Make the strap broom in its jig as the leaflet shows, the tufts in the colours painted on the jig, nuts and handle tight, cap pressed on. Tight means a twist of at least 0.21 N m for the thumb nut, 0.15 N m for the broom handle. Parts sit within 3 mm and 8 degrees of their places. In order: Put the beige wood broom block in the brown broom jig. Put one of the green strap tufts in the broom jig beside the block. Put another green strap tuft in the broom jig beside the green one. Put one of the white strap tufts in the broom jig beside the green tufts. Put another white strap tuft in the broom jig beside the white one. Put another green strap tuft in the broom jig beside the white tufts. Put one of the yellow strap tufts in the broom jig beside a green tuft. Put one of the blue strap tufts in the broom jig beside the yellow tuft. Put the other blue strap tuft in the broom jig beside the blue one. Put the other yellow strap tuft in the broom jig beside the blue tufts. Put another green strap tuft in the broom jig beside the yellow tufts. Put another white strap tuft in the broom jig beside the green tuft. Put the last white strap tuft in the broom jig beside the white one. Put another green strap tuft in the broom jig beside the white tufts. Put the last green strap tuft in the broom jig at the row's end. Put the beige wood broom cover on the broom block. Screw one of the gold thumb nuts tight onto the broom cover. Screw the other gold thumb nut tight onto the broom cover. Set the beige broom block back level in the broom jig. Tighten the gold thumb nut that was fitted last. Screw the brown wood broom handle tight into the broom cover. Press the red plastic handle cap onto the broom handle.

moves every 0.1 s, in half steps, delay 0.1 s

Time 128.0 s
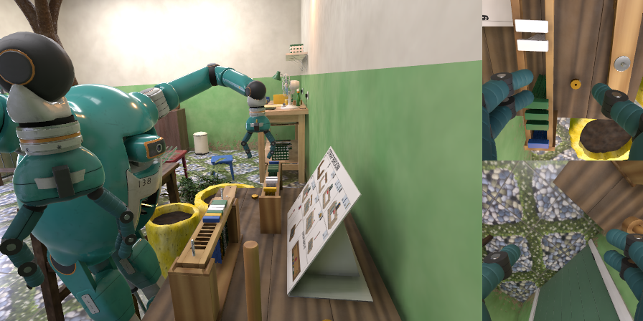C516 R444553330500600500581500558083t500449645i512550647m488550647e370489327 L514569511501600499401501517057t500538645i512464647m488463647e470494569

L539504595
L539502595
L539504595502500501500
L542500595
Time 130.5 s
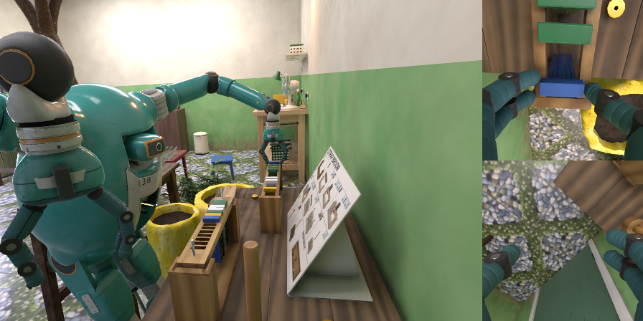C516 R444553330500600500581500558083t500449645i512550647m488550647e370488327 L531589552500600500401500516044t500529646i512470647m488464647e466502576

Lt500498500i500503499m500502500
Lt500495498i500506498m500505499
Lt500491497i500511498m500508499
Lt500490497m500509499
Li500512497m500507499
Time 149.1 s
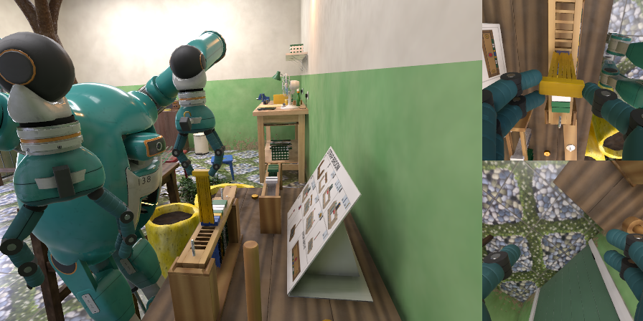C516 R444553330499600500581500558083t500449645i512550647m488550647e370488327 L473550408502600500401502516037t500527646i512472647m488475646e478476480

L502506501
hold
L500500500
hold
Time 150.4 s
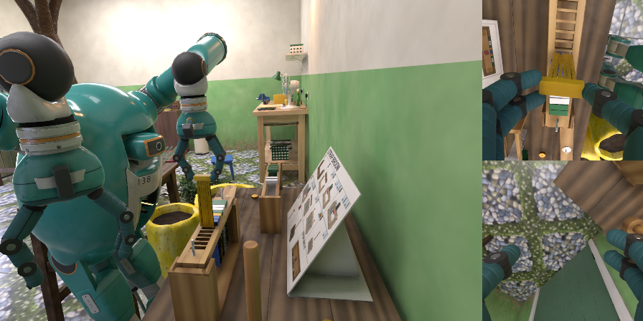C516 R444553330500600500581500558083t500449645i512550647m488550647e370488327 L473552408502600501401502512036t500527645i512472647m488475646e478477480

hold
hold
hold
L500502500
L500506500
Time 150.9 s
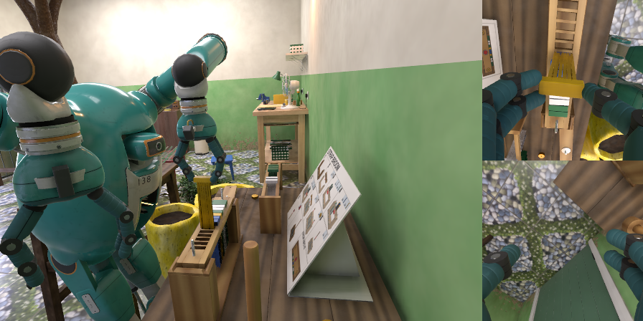C516 R444553330500600500581500558083t500449645i512550647m488550647e370488327 L473553408502600501401502512036t500527645i512472647m488475646e478477480

L500510500
L500508500
L500504500
hold
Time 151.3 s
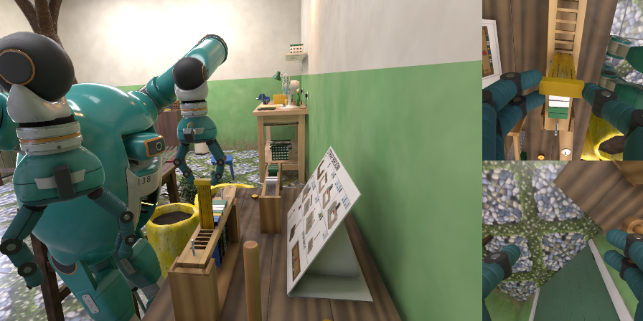C516 R444553330500600500581500558083t500449645i512550647m488550647e370488327 L473555408502600501401502512036t500527645i512472647m488475646e479478480

hold
Re498506506 L499506502e509512502
L499514502
L502526501
L503524500
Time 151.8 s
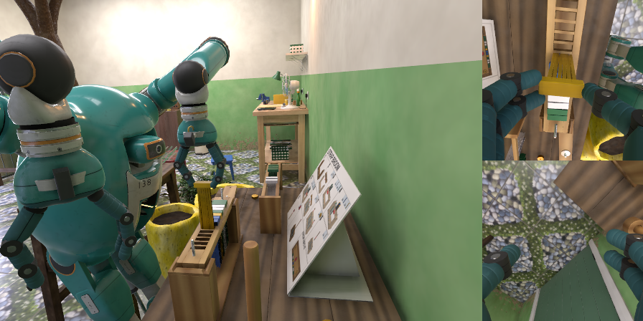C516 R444554330499600500581501558083t500449645i512550647m488550647e370489327 L473557408501600501401501512036t500527645i512472647m488475646e481481480

L499544502
L498550499
L500552500
L500550500
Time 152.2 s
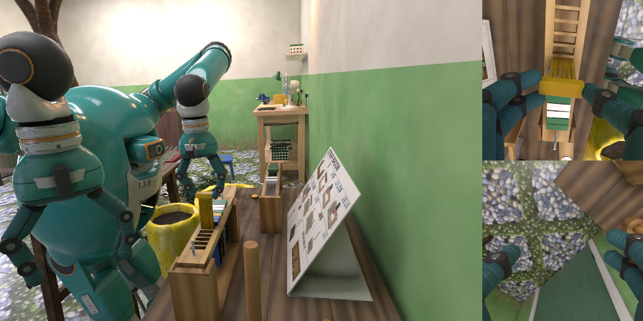C516 R444553330500600500581500558083t500449645i512550647m488550647e369489327 L473566408502600501401502512036t500527645i512472647m488475646e482486478

L500548500e503520490
L500548497
L501540498
L499534502
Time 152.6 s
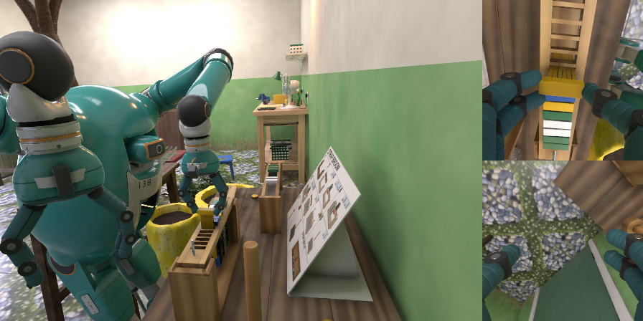C516 R444553330500600500581500558083t500449645i512550647m488550647e370489327 L473576408502600501401502512036t500527645i512472647m488476646e483490475

L499524502
L499518502
L500508500
hold
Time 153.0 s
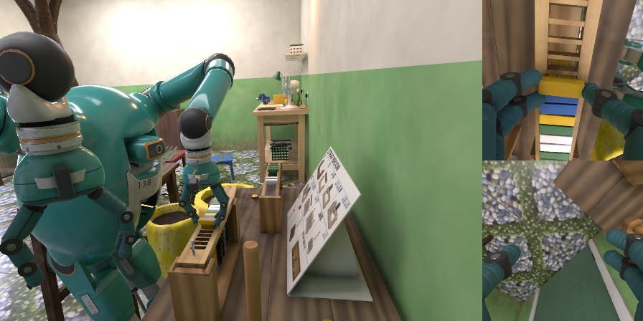C516 R444553330500600500581500558083t500449645i512550647m488550647e370488327 L473581408502600501401502512036t500527645i512472647m488476646e483492475

Li500512497m500503500
hold
Lt500492498i500509498m500502500
Lt500497500i500503500m500501500
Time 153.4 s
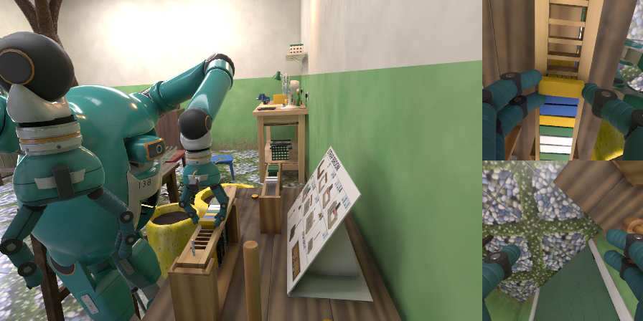C516 R444553330500600500581500558083t500449645i512550647m488550647e370489327 L473581408502600501401502512036t500527645i512472647m488476646e483492475

Lt500501500i500499500m500499500
Lt500502500i500498500m500498500
Lt500503500i500497500m500496500
Lt500504500i500496500m500495500
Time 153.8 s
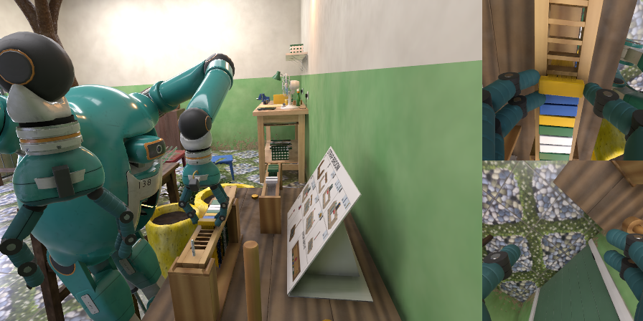C516 R444553330500600500581500558083t500449645i512550647m488550647e370489327 L473581408502600501401502512039t500529645i512470647m488476646e483492475

Lt500509500i500492499m500486500
Li500494499m500485500
Lm500489500
L500500500t500502500i500499500m500497500
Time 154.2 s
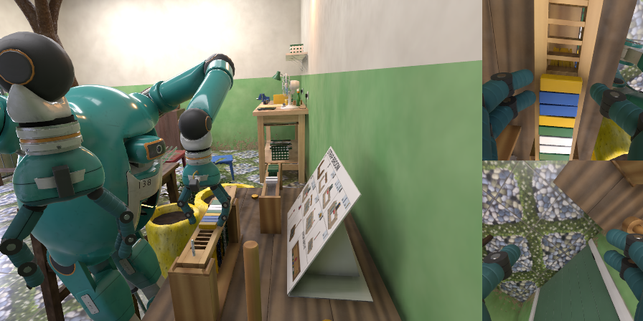C516 R444553330500600500581500558083t500449645i512550647m488550647e370489327 L473581408502600501401502512058t500537645i512463646m488462646e483492475

hold
hold
hold
hold
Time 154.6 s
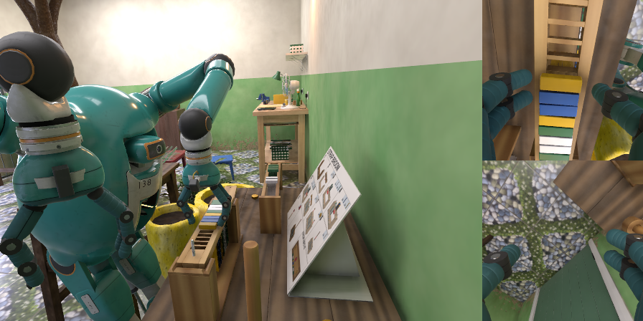C516 R444553330500600500581500558083t500449645i512550647m488550647e370489327 L473581408502600501401502512058t500538645i512463647m488462646e483492475

hold
hold
hold
hold
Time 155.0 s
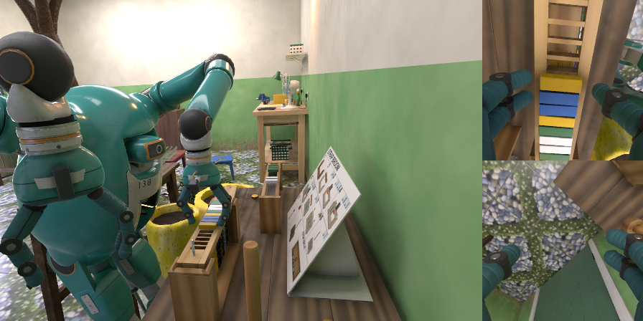C516 R444553330500600500581500558083t500449645i512550647m488550647e370489327 L473581408502600501401502512058t500538645i512463647m488462646e483492475

L500490500
L500478500
L500460500
L501448506
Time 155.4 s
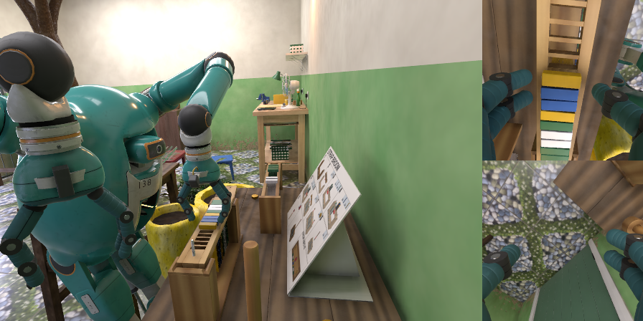C516 R444553330500600500581500558083t500449645i512550647m488550647e370489327 L473577408502600501401502512058t500538645i512463647m488462646e483490476

L511448532e503464538
L524460560
L535480582
L540498594500502503500
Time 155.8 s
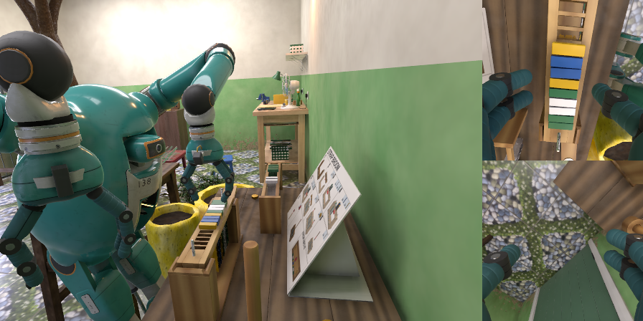C516 R444553330500600500581500558083t500449645i512550647m488550647e370488327 L477568419502600500401502512058t500538645i512463647m488462646e486484488

L542502598e522490594
L540502597
L540502597
L545496598e500494600
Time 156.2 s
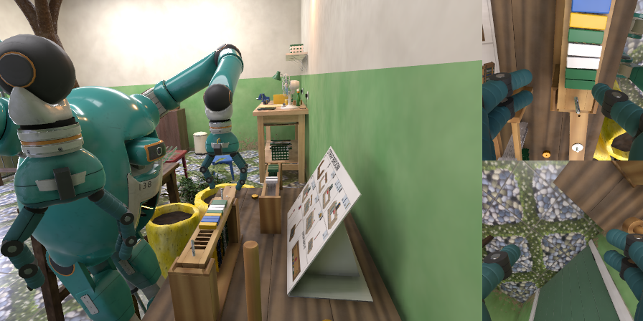C516 R444553330500600500581500558083t500449645i512550647m488550647e369489328 L487568440501600500401501513058t500538645i512463647m488462646e490482509

L544504602
L544504599500502500500
L545506598e487510592
L548500597
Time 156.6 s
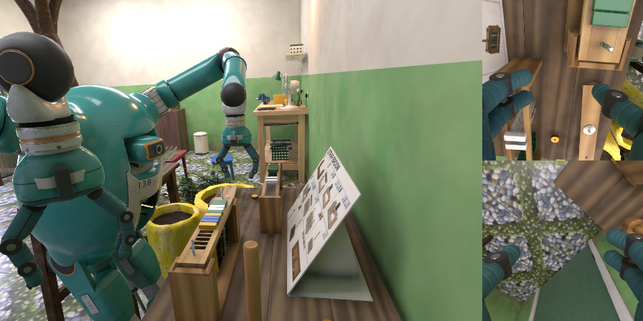C516 R444553330499600500581500558083t500449645i512550647m488550647e370489327 L496569461501600499401501514058t500538645i512463647m488462646e488483531

L545500598
L545504598502502501500
L546504596e471510571
L546504596
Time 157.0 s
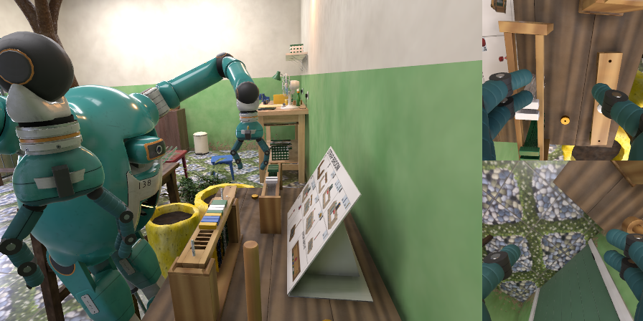C516 R444553330500600500581500558083t500449645i512550647m488550647e369489328 L506570482500600500401500515058t500538645i512463647m488462646e482486548

L543504596
L542502598e464512558
L542506601
L545504598500502500500
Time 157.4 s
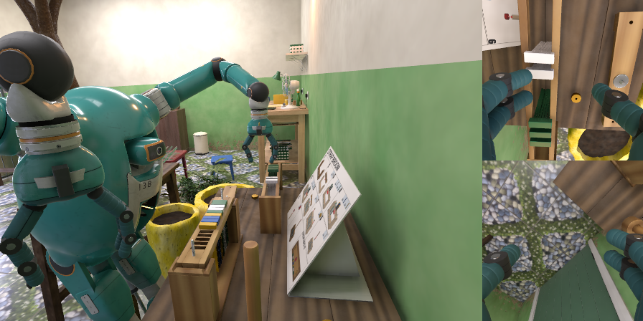C516 R444553330500600500581500558083t500449645i512550647m488550647e369489328 L516570503501600500401501515058t500538645i512463647m488462646e475489562

L544504599
L540506597e474510533
L533522580
L526540557
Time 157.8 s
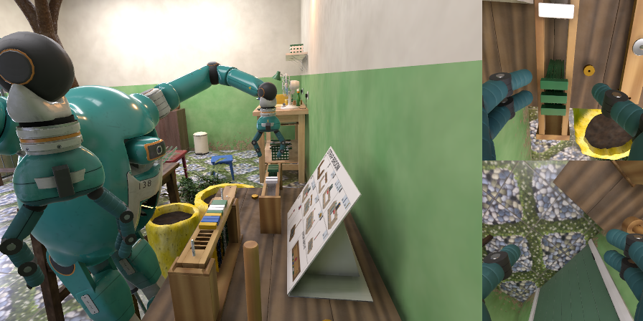C516 R444552330500600500581500558083t500449645i512550647m488550647e369488327 L525572522500600499401501515058t500538645i512463647m488462646e470492569

L516556531
L508554509
L501550498
L498542499
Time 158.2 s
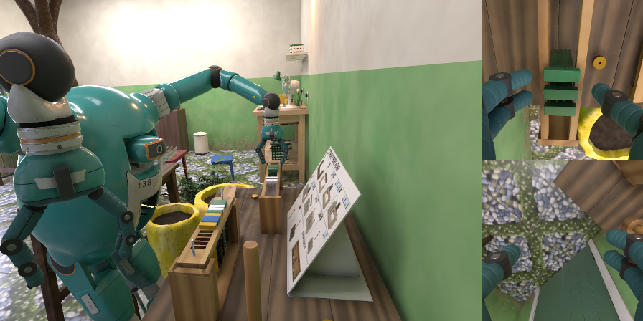C516 R444553330500600500581500558083t500449645i512550647m488550647e370489327 L527584526500600500401500515058t500538645i512463647m488462646e472497569

L498532499
L500522497
L501512498
hold
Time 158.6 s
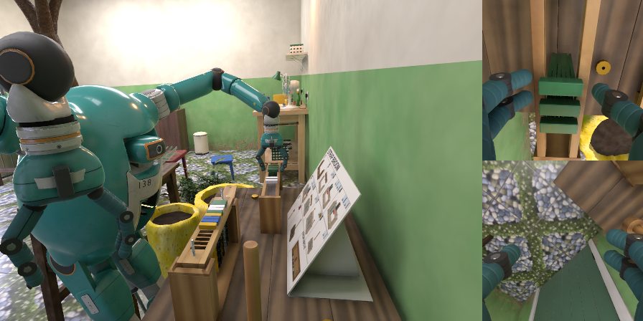C516 R444553330500600500581500558083t500449645i512550647m488550647e370489327 L527589526500600500401500515058t500538645i512463647m488462646e473499568

hold
hold
hold
L500500497
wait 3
